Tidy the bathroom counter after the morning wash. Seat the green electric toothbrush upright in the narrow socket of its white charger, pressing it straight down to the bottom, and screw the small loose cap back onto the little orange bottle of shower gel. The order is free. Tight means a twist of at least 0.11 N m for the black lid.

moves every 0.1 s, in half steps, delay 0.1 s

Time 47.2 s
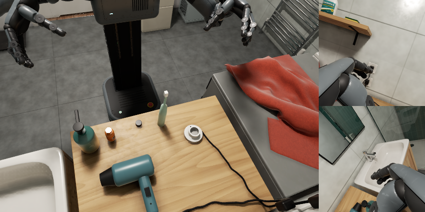C559 R432592345567542438426530440096t517487622i529606624m506607625r482607621e352615418 L555592368453545424428530563096t517513622i529394624m506393625r482393621e584647472

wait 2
Rr501490501
Rr504458495
Rr505436468
Rr504446448
Rr501474452
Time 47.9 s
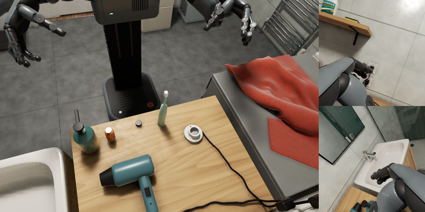C559 R432592345567542438426530440096t517487622i529606624m506607625r487553606e352615418 L556592368453545424428530563096t517513622i529394624m506393625r482393621e584647473

hold
Rr500500492
Rr500500497
Re505512491
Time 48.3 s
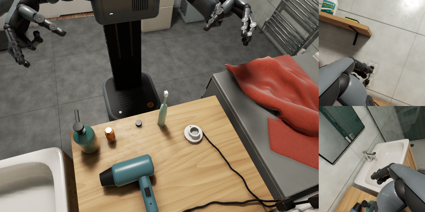C559 R432592345567542438426530440096t517487622i529606624m506607625r487540568e352615418 L556592368453545424428530563096t517513622i529394624m506393625r482393621e584647473

Re515532477
Re523544466
Re526546463
R502502500e530546463
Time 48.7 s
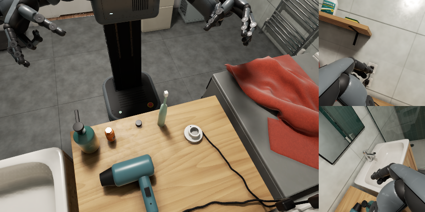C559 R432592345567542438426530440096t517487622i529606623m506607625r487540567e357623412 L555592368453545424428530563096t517513622i529394624m506393625r482393621e584647472

Re535546464
R508506499503498504500t500505501i500496501m500495500e525526470 L498504498t500496501i500504501m500505500r500505500
R518518497506496509500t500510502i499490501m500489500e498484490 L492516489504504499500t500490502i499510501m500511500r501511500
R531532493508494515500t500513502i499489501m500488500e476444504 L485530480508508499500t500489501i499511501m500512500r501512500
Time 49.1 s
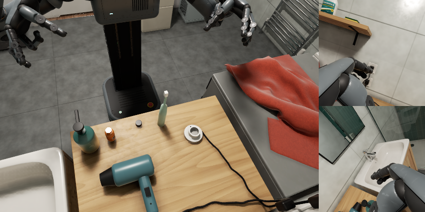C559 R433593345567543439426530440096t517488622i529605624m506606625r487540567e361629406 L555592368453545424428530563096t517512622i529395624m506394625r482394621e584647473

R543544489511492520500t500512501i499488500m500488500e470408503 L479542471510510500500t500488501i499512500m500512500r501512500
R551552488514490524500i499489500m500488500e477386494 L476552463512510500500t500497500i500501500m500499500r500505500
R557556487514490526500i499488500m500488500e497396470 L471558458514512500500t500492501i500504501m500502500r500505500
R556556485514490526500i499489500m500488500e517406455 L471560458514514500500t500497500i500503500m500504500e502500488
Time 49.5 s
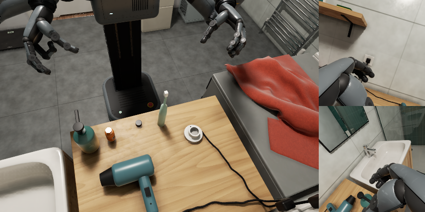C559 R443604343562559448426523437069t517503626i527588625m506589625r487540567e357606403 L550603361447552433434525571077t517500624i528407625m506405625r483408621e584647470

R550554486514490524500t500502498i500495500m500495500e531448442 L473556462512512498500t500496500i500503500m500503500e499502480
R548552486514490524500t500507499i500496500m500496500e545494428 L474552464512512498500t500493500i500505500m500503500e498504474
R553554487514488524500t500510500e557516418 L470554462514512500500t500500499i500501500m500502500e495504472
R557558487514488526500t500501500i500497500m500497500 L469558458514512500500t500497500i500502500e495502470
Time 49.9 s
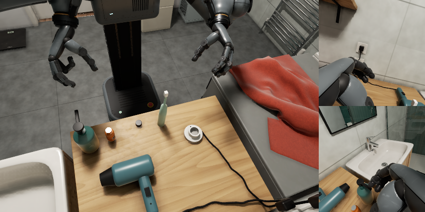C559 R453616340554573458426517435059t517506624i527581625m506581625r487540567e363600392 L544614354442558442440519578068t517495624i527411625m506409625r484410621e583648466

R561560486515488528500t500505500i500495499m500495499r500500498e575520423 L469562458514512500500t500503500i500499500e493504467
R561560486515488528500i500500499m500499500r500500501e575496435 L467562461514514500500t500502500
R559560488515488528500t500505500i500499500m500499500r500500501e572484444 L466558463514514498500
R555558489514490526500i500503501m500502501r500500501e569484450 L466552467512512498500
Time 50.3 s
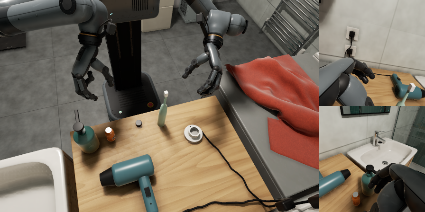C559 R467631337538589474430509429048t517513624i526577624m506577624r487540566e382602373 L535630344437565457450509586067t517495624i527411625m506411625r484410621e581648457

R549552488514492522500m500502500e564480459 L467546471510510500500
R543546489511492520500e560480468 L468538477510508500500
R535536492509492517500e551480476 L471530484508506499500
R528528495508494513500e542484483 L476524490506506499500
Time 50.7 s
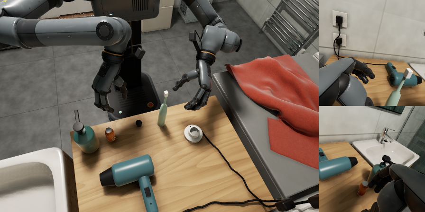C559 R477643335523596485434504425048t517514624i526579625m506579625r487540567e396597365 L528639338435569467457502590068t517495624i527411625m506411625r484410621e579649450

R516516497e523488492 L487514494
Re508494497
hold
hold
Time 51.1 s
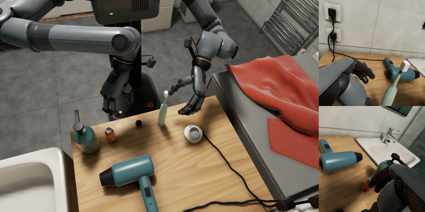C559 R480646334519597488435504424048t517514624i526579625m506579624r487540567e399596364 L525642337434569470459500591068t517495624i527411625m506411625r484410621e578649449

hold
hold
L489512494t500496500i500502500m500505500r500505500
L476526490
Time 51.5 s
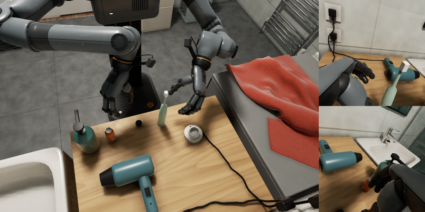C559 R480646334520597488435504424048t517514624i526579625m506579624r487540567e399596364 L525642337434569470459500591068t517495624i527411625m506411625r484410621e578649449

L471532486t500495500i500503500m500505500r500505500
L469534487t500496500i500503500m500505500r500505500
L471532486t500496500m500505500r500505500
L473532486t500496500i500503500m500505500r500505500
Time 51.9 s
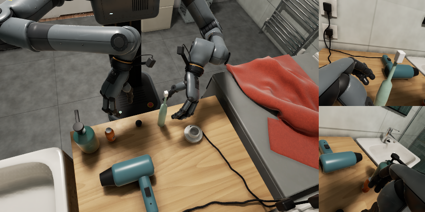C559 R480646334520597488435504424048t517514624i526579625m506579624r487540567e399596364 L520649335434569470459500591059t517491624i527414625m506416625r484416621e575651448

L476526490t500496500i500503500m500505500r500505500
L483518493t500496500i500503500m500505500r500505500e485512494
L491510495t500496500i500504500m500505500r500505500
Lt500496500i500504500m500505500r500505500
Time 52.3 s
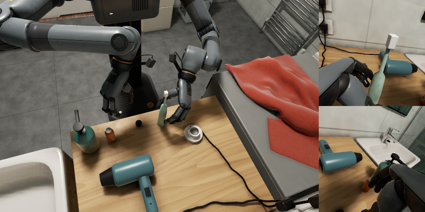C559 R480646334520597488435504424048t517514624i526579625m506579624r487540567e399596364 L514654332434569470459500591049t517486624i527418625m506423625r485422621e572654446

Lt500496500i500505500m500505500r500505500
Lt500496500i500505500m500505500r500505500
Lt500496500i499506500m500505500r500505500
Lt500496500i499506500m500505500r500505500
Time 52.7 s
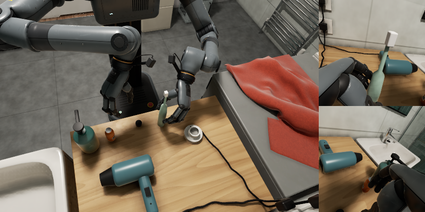C559 R480646334520597488435504424048t517514624i526579625m506579624r487540567e399596364 L514655332434569470459500591039t517482624i526423625m506429625r485428621e572654446

Lt500496500i499507500m500505500r500505500
Lt500496500i499507500m500505500r500505500
Lt500495500i499507500m500506500r500505500
Lt500495500i499507500m500501500r500505500
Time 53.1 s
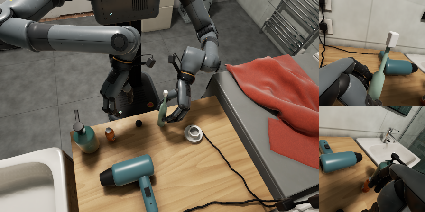C559 R480646334520597488435504424048t517514624i526579625m506579624r487540567e399596364 L514655332434569470459500591027t517477624i525432625m506435625r486435621e572654446

Lt499500499i499507499r500505500
L500496502i499507499r500505500
L500478500502500500500t500494499i500504499m500504499r500505500
R502500500 L502456500t502486498i500505499m500505499
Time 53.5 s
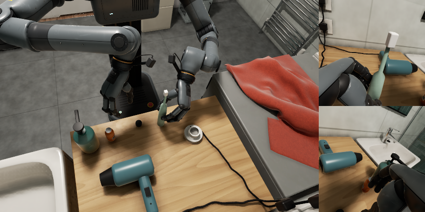C559 R480646334520597488435504424048t517514624i526579625m506579624r487540567e399596364 L514655332435569470459500591025t516478624i525437625m506435625r486440621e572654446

R508502499501498504500 L513436496500500498500t503479496i499507498m500506498
R518502497503498506500e525490492 L533430489501500496500i499508497e516470471
R530504497503498508500e537480490 L562450480i499511496m500507497r500501500e517472479
R538508496506496509500e549476488 L585478472502500498500m500508497e519476493
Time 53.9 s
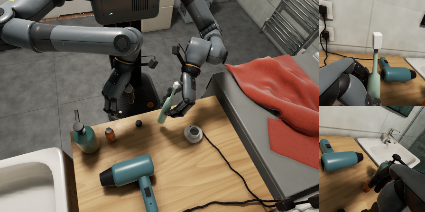C559 R482646334518598489436503424048t517514624i526579625m506579624r487540567e402595363 L518642331436571471458500591022t517475624i525437625m506436625r487444621e574649441

R543514493506496511500e555480489 L592492471502500498500e517480495
R543518493506496511500e559490490 L587496472499500496500i499510497
R532526495506494511500e549508492 L573504476499500496500
R520532497506494509500e536516494 L558510480
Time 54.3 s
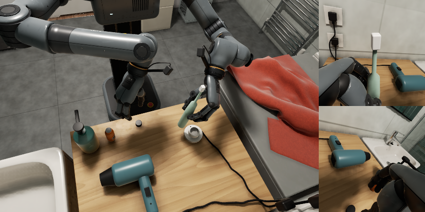C559 R491649333510599494438502422048t517514624i526579625m506579624r487540567e414592360 L537640325437573472459500591022t517475624i525438625m506436625r487444621e578645439

R508534499505496507500 L533520489
R502532500503496508500 L512528496502500498500
R500528500503498508500 L502518500
R500524500503498506500
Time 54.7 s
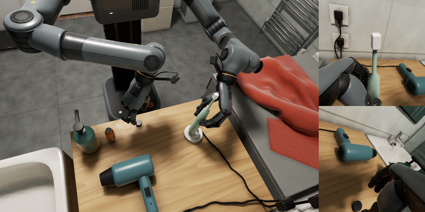C559 R493656332503600498441500420048t517514624i526579625m506579624r487540567e420595360 L545644322438574472459500591022t517475624i525437625m506436625r487444621e579643439

hold
hold
R500500500500500500500
R500500500
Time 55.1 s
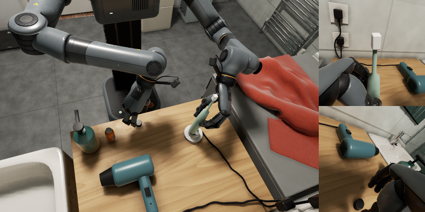C559 R493660332500600500441500419048t517514624i526579625m506579624r487540567e421596360 L545645322439574472459500591022t517475624i525437625m506436625r487444621e578643440

hold
L504500501
L508502501
L510502500
L511500502
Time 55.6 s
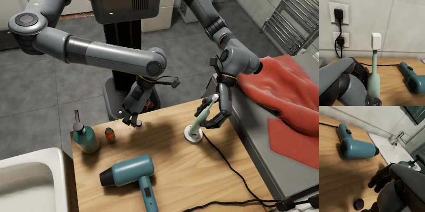C559 R493660332500600500441500419048t517514624i526579625m506579624r487540567e421596360 L546645322439574473459500591022t517475624i525437625m506436625r487444621e579643440

L509502503
L504506501
L500508500
L498508500
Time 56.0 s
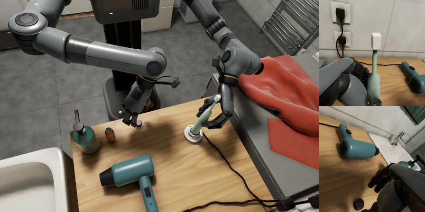C559 R493660332500600500441500419048t517514624i526579625m506579624r487540567e421596360 L548646322439574473459500591022t517475624i525437625m506436625r487444621e579644441

L500508500
L500508500t503482495
L496508499502500498500
L494508499503500493500
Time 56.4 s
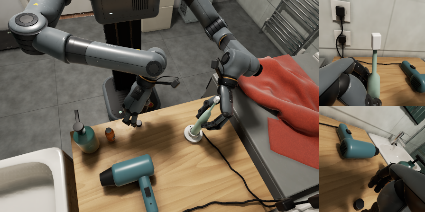C559 R493660332500600500441500419048t517514624i526579625m506579624r487540567e421596360 L548648322439574472459500591022t517475624i525437625m506436625r487444621e579644441

L493508497503500491500
L493506497503500491500
L493506497503500493500e498502490
L493508497503500493500
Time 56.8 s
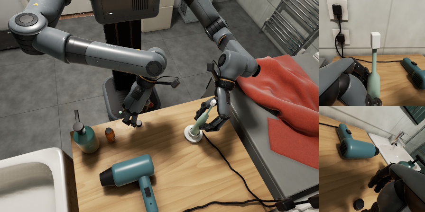C559 R493660332500600500441500419048t517514624i526579625m506579624r487540567e421596360 L547650321443578474459500591021t517475624i525437625m506436625r487444621e579643440

L494508499
L498508500502500498500
L500510502
L500500500500500500500
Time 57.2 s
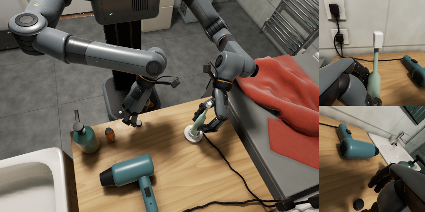C559 R493659332500600500441500419048t517514624i526579625m506579624r487540567e421596360 L545651321445580475459500591021t518475624i525437625m506436625r487444621e579643439

hold
L500500500
hold
hold
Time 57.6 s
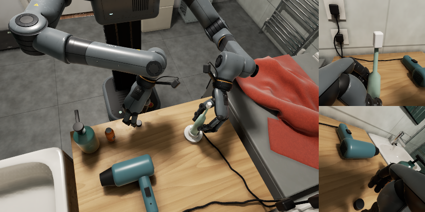C559 R493660332500600500441500419048t517514624i526579625m506579624r487540567e421596360 L545651321445580475459500591021t518475624i525437625m506436625r487444621e579643439

hold
R502516500t500503500i500497500m500497500 L502500500t501487497i499508498m500506498
R504532497t500505500i499494500m500495500 L502500500502502500500t500495499i500503499m500502499
R504542497t500505500 Lt500501500i500499500m500499500r500499500
R504540499t500505500i499494500m500495500 L500500500t500501500i500499500r500498500
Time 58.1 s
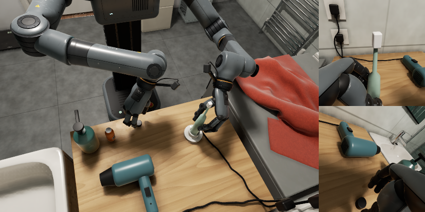C559 R494663332500600500441500419044t517516624i526577625m506577624r487540567e422598360 L546651321445580476459500591022t518475624i525437625m506436625r487444621e579643438

R504534499t500504500m500495500 L500498502t500502500i500498500m500498500r500497500
R502524500t500501500m500499500 Lt500502500i500498500m500497500r500497500
R502512500t500506499i500496499m500497499r500500499 Lt500505500i501493500m500493500r499493500
R500502500t500502500i500499500m500499500r500499500 Lt500509500i501488500m500489500r499485500
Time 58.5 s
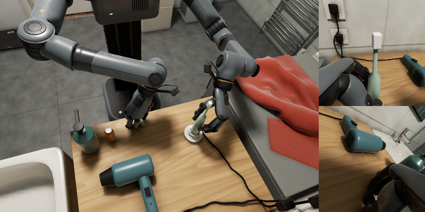C559 R495671332500600500441500419034t517521624i526571625m506572624r487540567e423602360 L546651321445580476460500592028t518478624i525434625m506433625r486441621e579643438

Rt500507499i500497499m500496499r500500499 Lt499513500i502484500m500485500r498480500
Rt500499500i500501500m500500501r500500501 Lt499515500i502483500m500484500r498477500
Ri500501500 Lt499509499i501489499
hold
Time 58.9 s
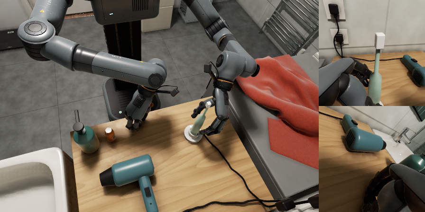C559 R495671332500600500441500419026t517526623i525568624m506569624r487540566e423602360 L546651321445580476460500592055t517490624i527419625m506418625r485422621e579643438

Lt500501500
Rt500502500i500497500m500497500 L502496502r500499500
Rt500504500i500495500m500494500 L513484506r500499500
L525468514
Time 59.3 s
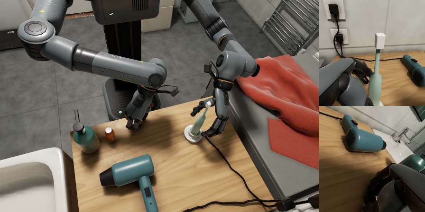C559 R495671332500600500441500419030t517523623i526570625m506570625r487540567e423602360 L546651321445580476460500592065t517495624i527413624m506413625r484413621e579643438

Rt500504500i500495500m500494500 L537450528498498500500
Rt500503500i500495500m500494500 L542440544496496503500
Rt500499500i500495500m500497500 L533440564493490505500e523498555
Ri499495500m500500499 L513450577489484510500e516512570
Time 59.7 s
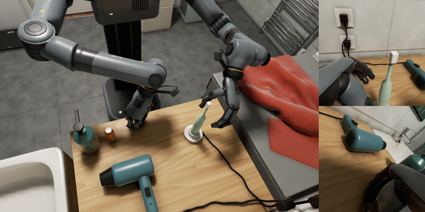C559 R495671332500600500441500419020t517527624i525563625m506564625r487540567e423602360 L554641327445579474458501591065t517494624i527413624m506412625r484413621e584640443

L469476568487482510500e503524566
Rt500506499i500499499m500496499r500500499 L431504550489480510500e488534551
Rt500508499m500495499r500500497 L412526531490480512500e473542535
Rt500507499 L412538518490482512500e463548524
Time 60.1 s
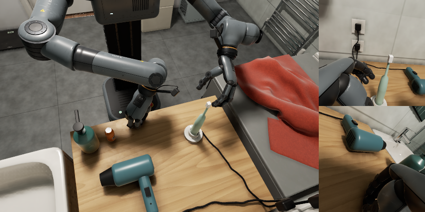C559 R495671332500600500441500419019t517526624i525560625m506562625r487540567e423601360 L546635341444571457444505582065t517494624i527413624m506412625r484413621e583647459

Rt500505499m500497499r500500497 L427546512489484510500
Ri500498500r500500497 L447552509489486510500
Rt500505499 L471552507491488508500
Rr500501498 L490546504495490505500
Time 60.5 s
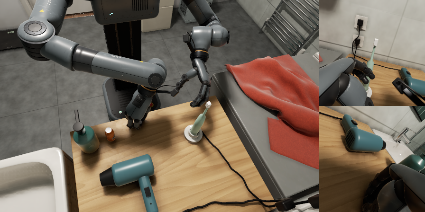C559 R494671332500600500441500419018t517527624i525561625m506562625r487540563e423601360 L531645344444562445434507575065t517494624i527413624m506412625r484413621e575656465

Rt500506499m500496499r500501498 L500528500
hold
L500502500500500500500
hold
